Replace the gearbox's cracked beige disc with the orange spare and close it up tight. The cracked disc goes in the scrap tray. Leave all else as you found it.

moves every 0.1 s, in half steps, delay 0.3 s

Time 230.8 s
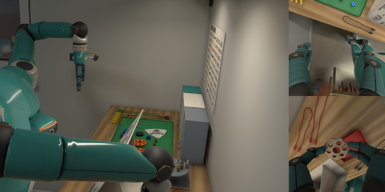C518 R513638390506600505425508434051t500465633i512532632m488535633e443560360 L433597586499600500515500401126t500575645i512426647m488426647e366551616

R434544506498496505500
R423550509499496507500
R427550509499496507500
R443546506
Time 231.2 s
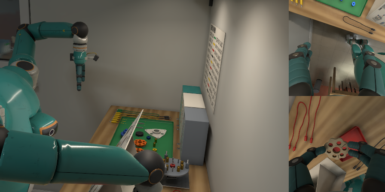C518 R505643391504600504426505433051t500465633i512532632m488535633e439561357 L433597586499600500515500401126t500575645i512426647m488426647e366551616

R467556504501498502500
R486566502
R498564501
R500556500
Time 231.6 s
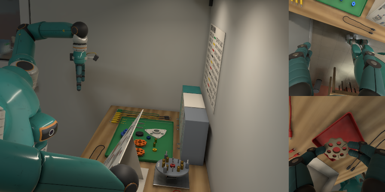C518 R492655393500600504427503432051t500465633i512532632m488535633e435562355 L433597586499600500515500401126t500575645i512426647m488426647e366551616

R500542500
R500526500
R500512500
R500504500
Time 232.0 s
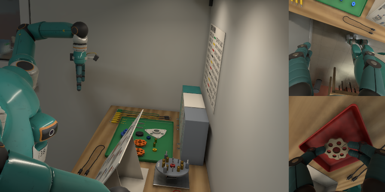C518 R492667393500600504427503431051t500465633i512532632m488535633e440566356 L433597586499600500515500401126t500575645i512426647m488426647e366551616

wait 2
R500498500t500503499i500498500m500497500
R500496500t500501500i500499500m500499500
R500494500t500499502i500502502m500502502
R500490500t500497503i500503504m500503504
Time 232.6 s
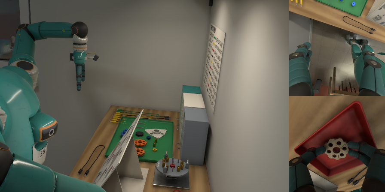C518 R492669393500600504427503431051t500465633i512532632m488535633e440567356 L433597586499600500515500401126t500575645i512426647m488426647e366551616

R500476500t500496505i500505506m500504505
R500460500t500497503i500504505m500502504
R502444499
R506434499
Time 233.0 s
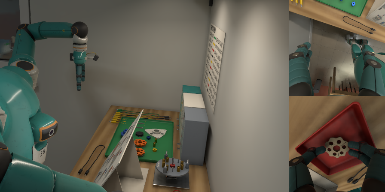C518 R492667393500600504427503431056t500463636i512534635m488537636e439566356 L433597586499600500515500401126t500575645i512426647m488426647e366551616

R526436495e496482506
R548442489m500499500
R568442484
R578440482
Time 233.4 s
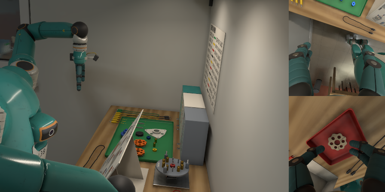C518 R493654393500600504427503431060t500461638i512538639m488539639e436562355 L433597586499600500515500401126t500575645i512426647m488426647e366551616

R568448484
R550462488
R526480495
hold
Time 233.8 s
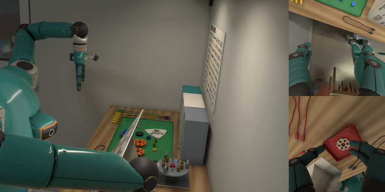C518 R508641389500600504427503431060t500461638i512538639m488538639e442561359 L433597586499600500515500401126t500575645i512426647m488426647e366551616

hold
hold
hold
R499500498
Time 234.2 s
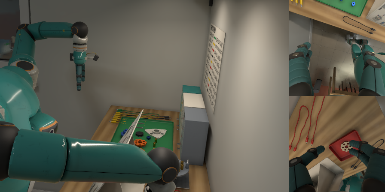C518 R513638388500600504427503431060t500461638i512538639m488538639e444561360 L433597586499600500515500401126t500575645i512426647m488426647e366551616

hold
R499502498
hold
hold
hold
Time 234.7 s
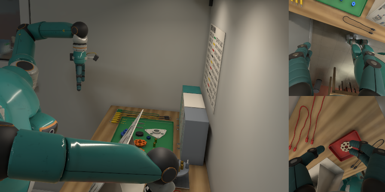C518 R513638388500600504427503431060t500461638i512538639m488538639e444561360 L433597586499600500515500401126t500575645i512426647m488426647e366551616

hold
B501503501
B502507502
B504510503
B505513504
B506517505
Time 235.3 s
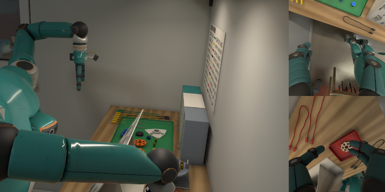C518 R513638389500600504427503431060t500461638i512538639m488538639e445561362 L433597587499600500516501401126t500575645i512426647m488426647e366551617

B507520506
B508523507
B509526507
B510528508
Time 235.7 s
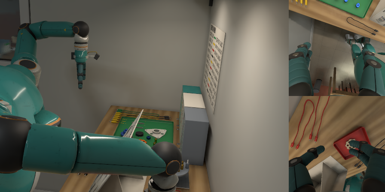C518 R516638398500600504428503430060t500461638i512538639m488538639e448561370 L433597595499600500517500401126t500575645i512426647m488426647e365551624

B511530509
B511533510
B512535510
B512536511
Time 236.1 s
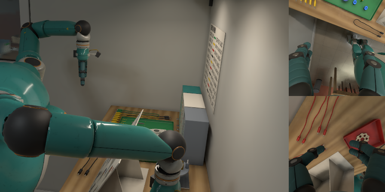C518 R520638414500600504430503428060t500461638i512538639m488538639e453561384 L432597609499600500519500402126t500575645i512426647m488426647e364551636

B513537511
B513538511
B513538511
B513538511
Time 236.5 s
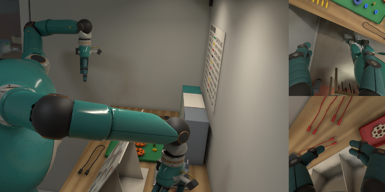C518 R526638436500600504433503426060t500461638i512538639m488538639e459561403 L431597627499600500523500403126t500575645i512426647m488426647e362551652

B514539512
B514539512
B513538511
B513537511
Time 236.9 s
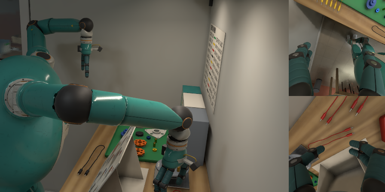C518 R530638458500600504435503424060t500461638i512538639m488538639e465561423 L429597647499600500526500403126t500575645i512426647m488426647e359551669

B512536511
B512534510
B511532509
B510530509
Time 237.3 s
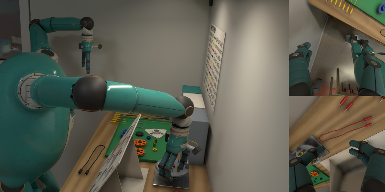C518 R534638480500600504438503422060t500461638i512538639m488538639e471561443 L427597665499600500529500404126t500575645i512426647m488426647e356551685

B510528508
B509525507
B508522507
B507520506
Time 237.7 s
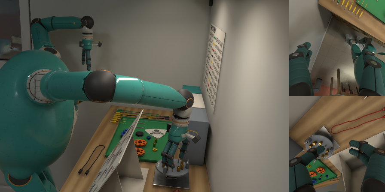C518 R537638498500600504440503420060t500461638i512538639m488538639e474561459 L424597680499600500532500405126t500575645i512426647m488426647e353551698

B506517505
B504513504
B503509503
B502506502
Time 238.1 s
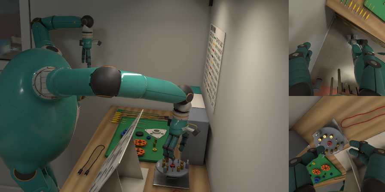C518 R538638510499600504441503419060t500461638i512538639m488538639e476561470 L423597690499600500534500406126t500575645i512426647m488426647e351551706

hold
hold
hold
hold
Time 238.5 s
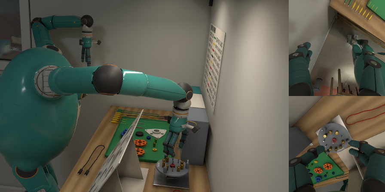C518 R539638514499600504442503419060t500461638i512538639m488538639e477561474 L422597693499600500534500406126t500575645i512426647m488426647e350551709

hold
hold
hold
Re501490504
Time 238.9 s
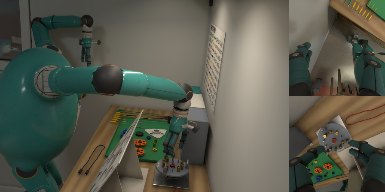C518 R539638514499600504442503419060t500461638i512538639m488538639e477561474 L422597693499600500534500406126t500575645i512426647m488426647e350551709

Re502480508
Re502476510
Re504480509
R500500502e502478508
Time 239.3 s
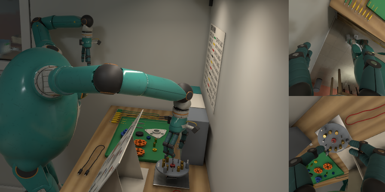C518 R539638514500600504442503419060t500461638i512538639m488538639e477558474 L422597693499600500534500406126t500575645i512426647m488426647e350551709

Re503476512
Re503474514
Re503474514
Re504476516 Le500500498
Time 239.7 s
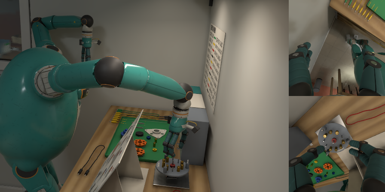C518 R539638514500600504442503419060t500461638i512538639m488538639e477554477 L422597693499600500534500406126t500575645i512426647m488426647e350551709

Re501480514
hold
hold
hold
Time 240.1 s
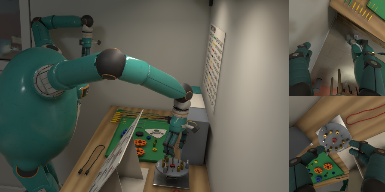C518 R539638514499600504442503419060t500461638i512538639m488538639e478549480 L422598693499600500534500406126t500575645i512426647m488426647e350550709

hold
hold
Rt500497502i500503502m500503502
Rt500487506i500512506m500512506
Rt500474509i500525509m500525509
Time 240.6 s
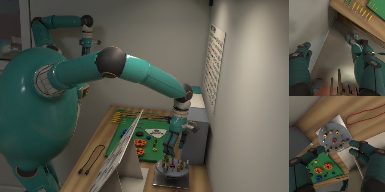C518 R539638514500600504442503419060t500461638i512538639m488538639e478549480 L422597693499600500534500406126t500575645i512426647m488426647e350550709

Rt500472506i500531506m500530506
Rt500477502i500521503m500520503
Ri500513499m500513499
Rt500494499
hold
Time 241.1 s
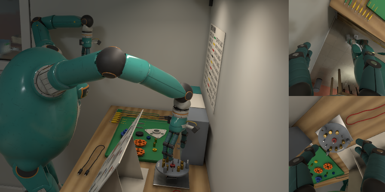C518 R539638514500600504442503419115t500434647i512566647m488566647e478549480 L422597693499600500534500406126t500575645i512426647m488426647e350550709

Rt500501500i500499500m500498500
R498492517500504500500t500510500i500490500m500489500
R495482540500508500500t500512500i500488500m500488500e508502506
R484480570498514500500t500511500i500489500m500489500e510506506
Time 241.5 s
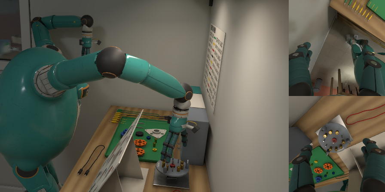C518 R539638514500600504442503419126t500425646i512574647m488574646e478549480 L422597693499600500534500406126t500575645i512426647m488426647e350550709

R467488592499524502500t500508499i500489499m500489499e517512510
R456492607498530500500t500506500i500489500m500488500e524502521
R444506610499534502500t500505500i500489500m500488500e528492540
R438516610499536502500t500506500i500488500m500487500
